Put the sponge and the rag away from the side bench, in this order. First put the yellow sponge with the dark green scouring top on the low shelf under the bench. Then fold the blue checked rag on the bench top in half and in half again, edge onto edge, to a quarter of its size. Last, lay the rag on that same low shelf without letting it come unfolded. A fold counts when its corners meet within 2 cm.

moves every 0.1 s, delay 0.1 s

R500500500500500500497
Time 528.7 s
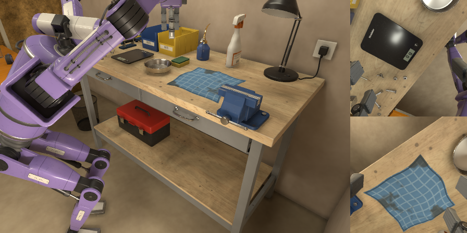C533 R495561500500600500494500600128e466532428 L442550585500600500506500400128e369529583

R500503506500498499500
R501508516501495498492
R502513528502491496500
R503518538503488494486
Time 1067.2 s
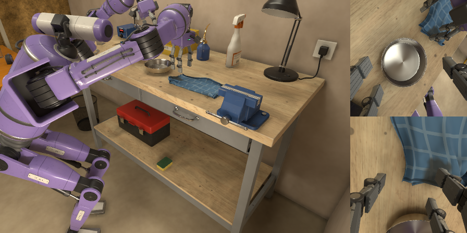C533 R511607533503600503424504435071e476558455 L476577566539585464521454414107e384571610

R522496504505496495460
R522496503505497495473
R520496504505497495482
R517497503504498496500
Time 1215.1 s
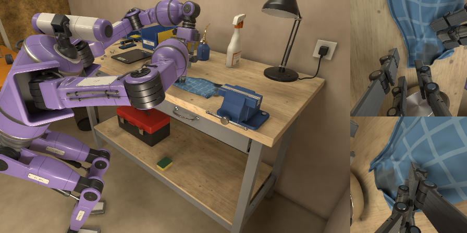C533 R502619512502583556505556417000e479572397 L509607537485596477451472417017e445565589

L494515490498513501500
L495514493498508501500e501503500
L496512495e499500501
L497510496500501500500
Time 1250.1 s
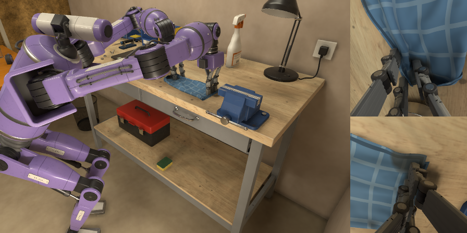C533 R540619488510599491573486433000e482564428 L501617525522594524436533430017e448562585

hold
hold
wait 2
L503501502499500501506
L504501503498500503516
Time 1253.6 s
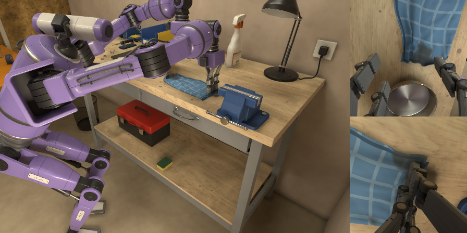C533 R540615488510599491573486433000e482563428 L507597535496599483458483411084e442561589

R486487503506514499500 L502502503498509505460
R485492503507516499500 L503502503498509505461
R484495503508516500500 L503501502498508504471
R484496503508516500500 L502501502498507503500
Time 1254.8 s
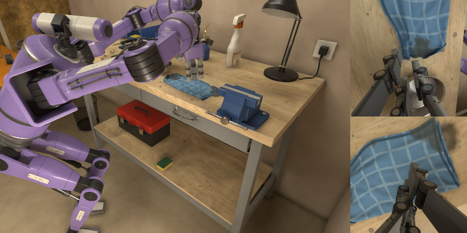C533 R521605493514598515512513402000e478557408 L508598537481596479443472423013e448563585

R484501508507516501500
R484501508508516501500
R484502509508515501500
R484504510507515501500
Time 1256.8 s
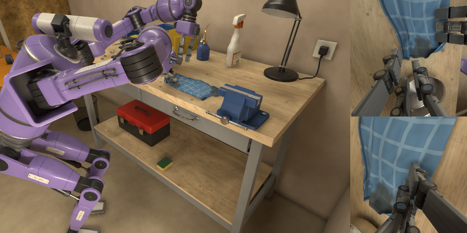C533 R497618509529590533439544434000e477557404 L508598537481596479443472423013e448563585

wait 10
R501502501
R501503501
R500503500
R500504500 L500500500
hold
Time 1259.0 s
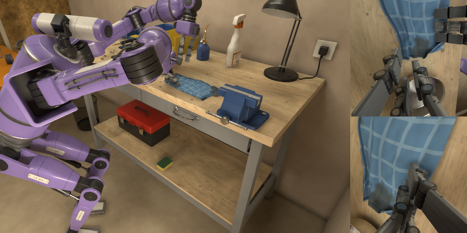C533 R497619509529590533439544434000e477557404 L508598536481596479443472423013e448563585

L495518487500503499500
L494521485499504499487e499502502
L493522484499504500500e499503502
L493519486499503500500
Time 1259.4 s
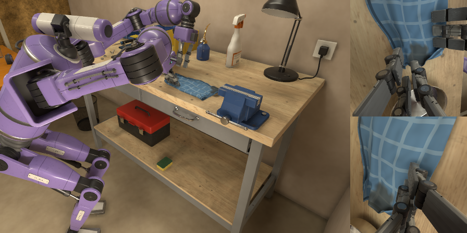C533 R497619509529590533439544434000e477557404 L506605531481596480438473426001e447565586

L495517491499502500500
R500505500 L497513495
L497511496
R500504500 L497511497
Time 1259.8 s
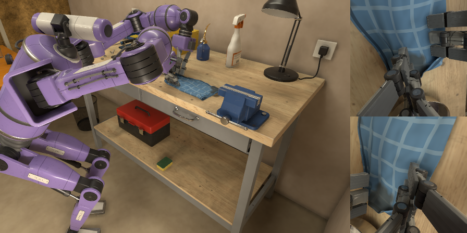C533 R497619509529590533439544434000e477557404 L503612527481596480436472428000e447567587

L499510499
L500509500
L501507500
L501505501
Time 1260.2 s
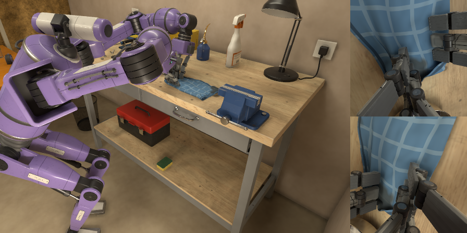C533 R497619509529590533439544434000e477557404 L502617526481596480436472429000e447569588

hold
hold
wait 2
L500501500
L501502501
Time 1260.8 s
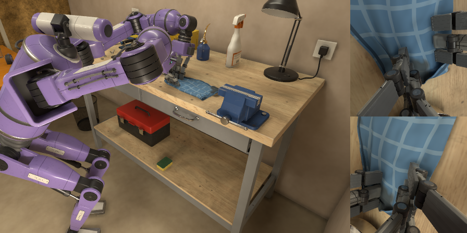C533 R497619509529590533439544434000e477557404 L502618526481596480436472429000e447569588

L503502503
L505502505
L506502507
L507502508
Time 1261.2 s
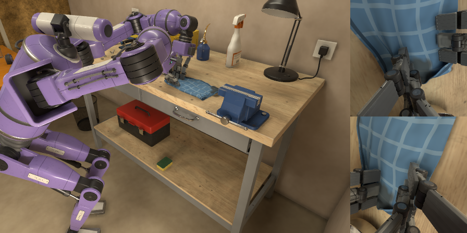C533 R497619509529590533439544434000e477557404 L504618527481596479436472429000e447569588

L507502509
L507502509
L508502509
R501505500 L508502509
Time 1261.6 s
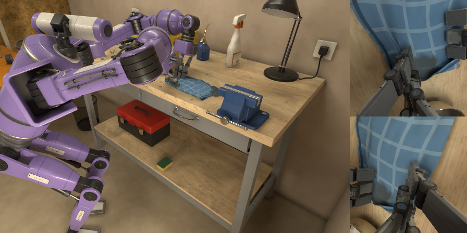C533 R497619509530590533439544434000e477557404 L506619531481596479436471429000e447570588

L508502510
L508502510
L508501509
L508501508
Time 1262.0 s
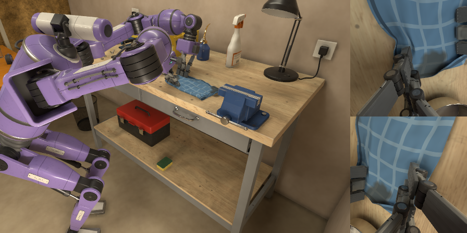C533 R497619509530590533439544434000e477557404 L509619535481596479436472429000e448570588

L508501508
R500504500 L508501508
L508501509
L507502509
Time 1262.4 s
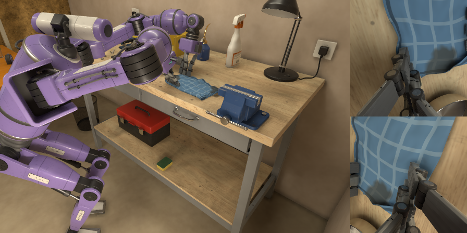C533 R497619509530590533439544434000e477557404 L513619538481596479436472429000e449571587

L507502509
L507501508
R501505500 L506502506
L504502504
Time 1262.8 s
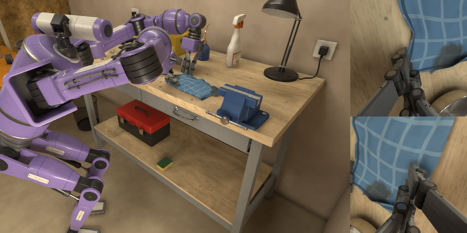C533 R497619509530590533439544434000e477557404 L515619541481596479436472429000e450571586

hold
hold
hold
L501496501
L501490501
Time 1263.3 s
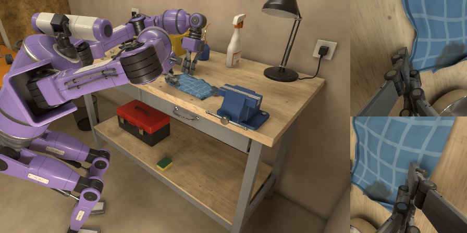C533 R497619509530590533439544434000e477557404 L516619542481596479436472429000e450572586

L501483500501501499500
R500504500 L501480499501501498519
L499481497502500498500
L496485495504499497537
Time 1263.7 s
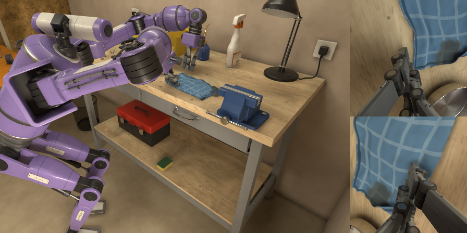C533 R497619509530590533439544434000e477557404 L516612542482596480435474429000e450569585

L494486493504500496500
L493486492504500496540
L493487492504500496540
L494487492505500497540
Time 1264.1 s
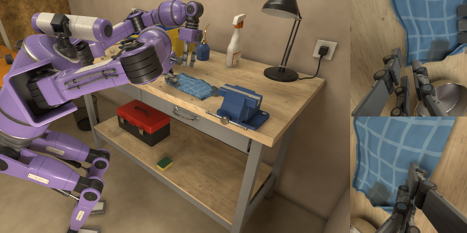C533 R497619509530590533439544434000e477557404 L514605539488598486434482427022e449566585

L495489493504500497523
L496492494502500498500
L498496498501500499500
hold
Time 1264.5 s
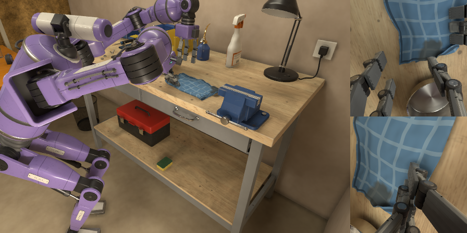C533 R497619509530590533439544434000e477557404 L511600536493599492434489426064e448563585

hold
L503508500501504499489e501499499
L506517501503508497470e501502500
L508525501504510496500e500506502
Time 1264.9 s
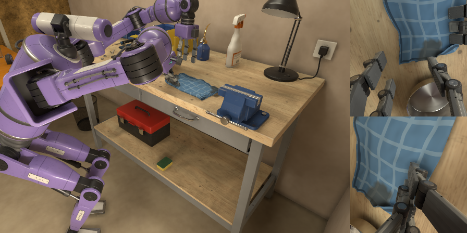C533 R497619509530590533439544434000e477557404 L511601536493600493432491428064e448563585

L508529501504511495500
L506523501503508496500
L503514500
L501511500
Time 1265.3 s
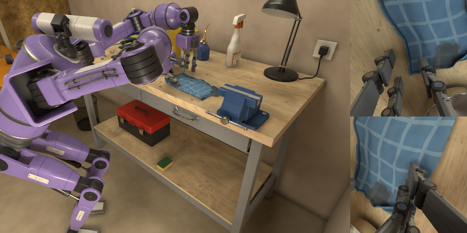C533 R497619509529590533439544434000e477557404 L514612536499600500422499438034e448566586

L500510500500501500500
L500508501
L500507501
hold
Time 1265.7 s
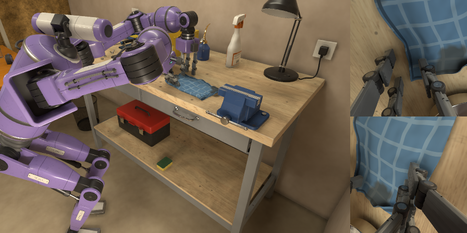C533 R497619509530590533439544434000e477557404 L514616536500600500421500439034e448568587

hold
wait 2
L501501500
hold
L500502500
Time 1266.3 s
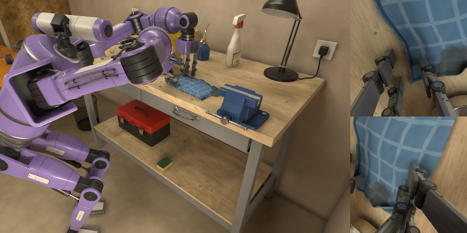C533 R497619509530590533439544434000e477557404 L514617536500600500421500439034e448568587

hold
hold
L500501499500500500495
L499502499
L499502498500500500490
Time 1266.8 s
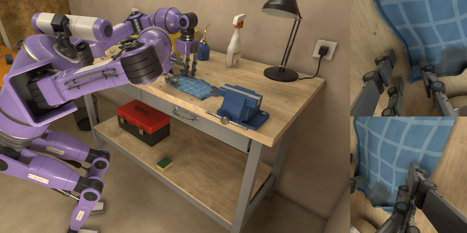C533 R497619509530590533439544434000e477557404 L514617536500600500421500439034e448568587

L498502498
L498502498500500500485
L499502499
L499501499500499500493
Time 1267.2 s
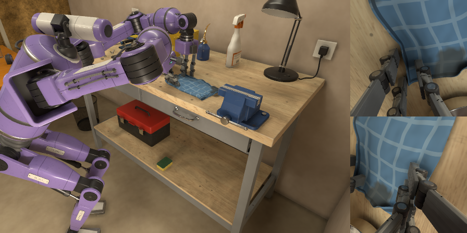C533 R497619509530590533439544434000e477557404 L513618535500600500421500439019e448568587

L498502499
L498502499500500500496
L498502498
L498503498500500500495
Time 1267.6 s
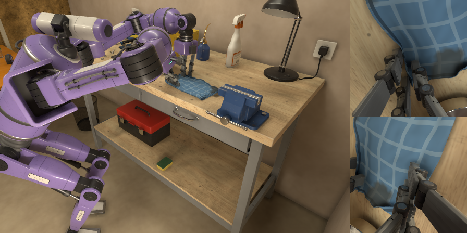C533 R497619509530590533439544434000e477557404 L512618535500600500421500438008e448568587

L497503497
L498503498
L499502499
hold
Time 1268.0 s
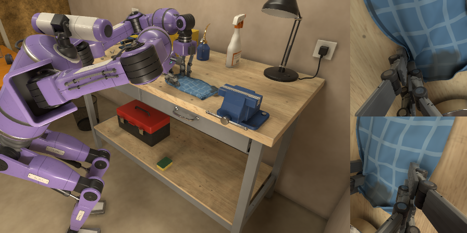C533 R497619509530590533439544434000e477557404 L511618534500600500421500438000e447568588

hold
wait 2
L500500500
L499498500
L498495499
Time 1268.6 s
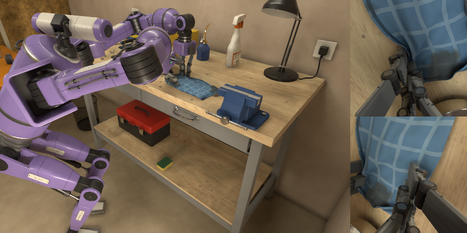C533 R497619509530590533439544434000e477557404 L511618534500600500421500438000e447568588

L498492498
L497491496
L495492495
L494494495
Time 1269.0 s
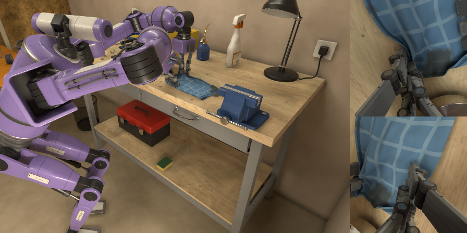C533 R497619509530590533439544434000e477557404 L510615532500600500421500438000e447567587

L495494495
L496495495
L497496496
L498498498
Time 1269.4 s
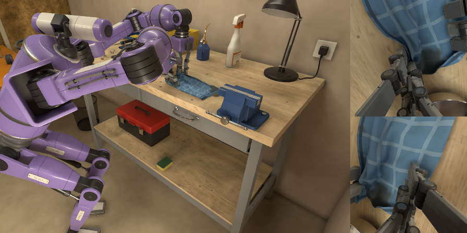C533 R497619509529590533439544434000e477557404 L507612530500600500421500438000e447566587

hold
hold
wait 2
L500501499497500503500
L498502498494499506500
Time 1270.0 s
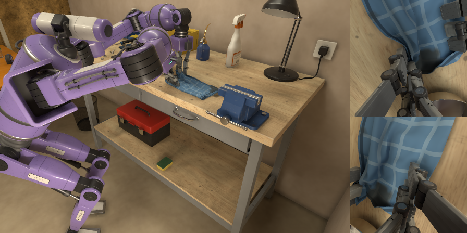C533 R497619509530590533439544434000e477557404 L507612530500600500421500438000e447566587

L497503498491498509500
L496503498489498511500
L497506498491498508500
L498508498495499504500
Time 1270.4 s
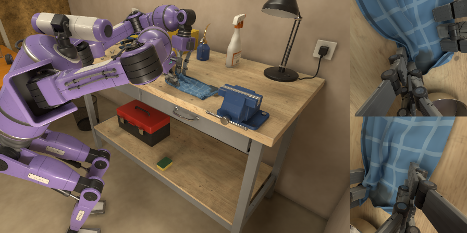C533 R497619509530590533439544434000e477557404 L505613529487598487424482438000e448569587

L498509499498500502500
L500508500
L500507500
L500506500
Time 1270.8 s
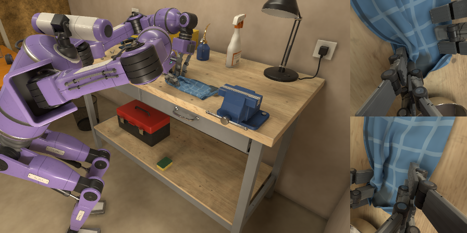C533 R497619509530590533439544434000e477557404 L505616528483597482425476438000e447571588

hold
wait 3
L500503500
L500504500
L500504500
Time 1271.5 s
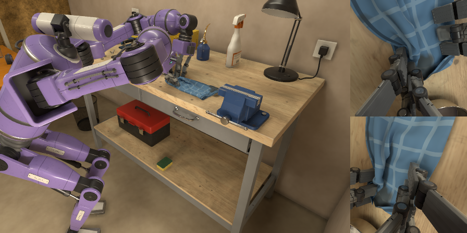C533 R497619509530590533439544434000e477557404 L504618528484597482425476438000e447571588

L500505500
hold
L500506500
hold
hold
R501505500
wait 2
R501504500
R501503500
R501502500
hold
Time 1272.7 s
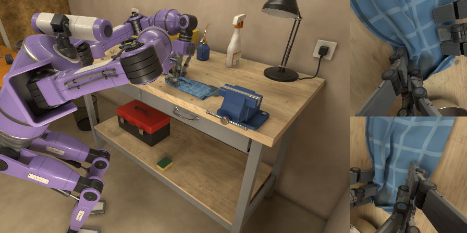C533 R497619509529590533439544434000e477557404 L505618528484597483425476438000e448571588

R500501500
R499501499
R498501497
R497501495
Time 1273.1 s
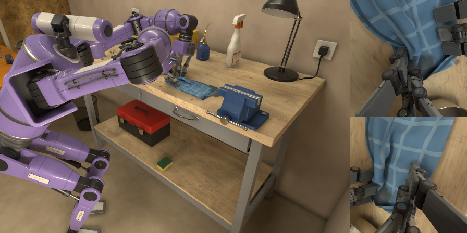C533 R497619508529590533439544434000e477557404 L505618528484597483425476438000e448571588

R496501495
R496502495
R496502495
R496501495
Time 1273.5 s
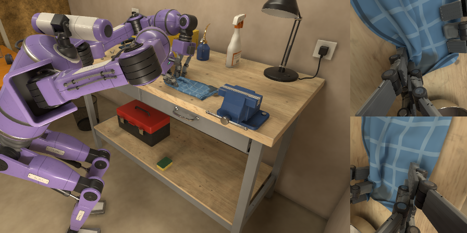C533 R495619506529590533439544434000e476557402 L505618528484597483425476438000e448571588

R496502495
R496502495
R496502495
R497502496
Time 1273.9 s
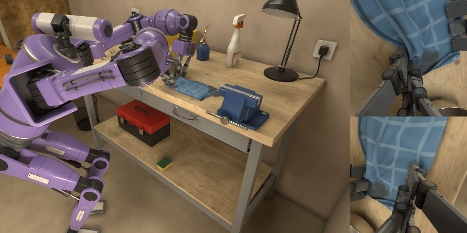C533 R493619504530590533439544434000e476557400 L505618528484597482425476438000e448571588

R498502497
R499502498 L500505501
L500506501
hold
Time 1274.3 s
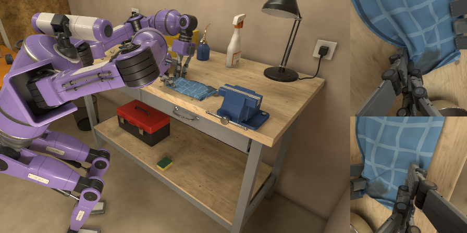C533 R492619503530590533439544434000e475557399 L504618528484597482425476438000e447571588

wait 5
R500503500
hold
R500504499
hold
hold
L500503501499499501500
L501500502499499502500
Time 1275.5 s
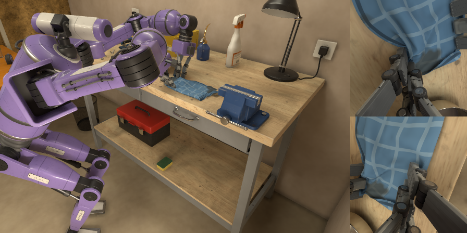C533 R492619503530590533439544434000e475557399 L504618528484597482425476438000e447571588

L502496503498499502500
L503492503497499502500
L503492504497499503500
L504494505497499504500
